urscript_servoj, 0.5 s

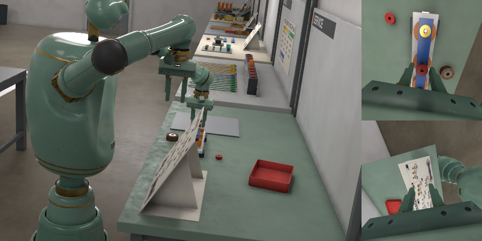R joints 138 52 -103 113 -101 122 -70, 384 -237 379, 0 0 -100, -100 4 0, 36. L joints 112 65 -123 102 117 -83 140, 451 379 111, 0 0 -100, -99 16 0, 39. Torso joints 351. Base. Camera 489 -1731 769, -5 95 -30, 99 8 9
servoj([2.4136, 0.9121, -1.8059, 1.9808, -1.7646, 2.1326, -1.2134]) # right
rq_move(172) # right
servoj([1.9529, 1.1265, -2.1545, 1.7880, 2.0355, -1.4467, 2.4441]) # left
rq_move(165) # left
set_torso([0.351])
set_base([0.000, 0.000, 0.0000])

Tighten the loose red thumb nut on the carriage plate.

servoj([1.8835, 1.1415, -2.0603, 1.7872, 2.0282, -1.4997, 1.9053]) # left
rq_move(212) # left
set_base([0.000, 0.000, -0.0002])
